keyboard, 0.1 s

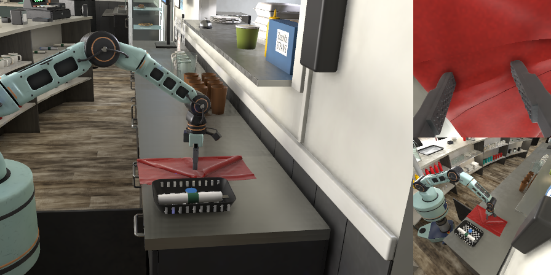R -13 635 1459, 1 100 0, -2 0 -100, 59. Camera 642, 1 34 94, 100 -4 0

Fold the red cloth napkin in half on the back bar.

> a14 s3
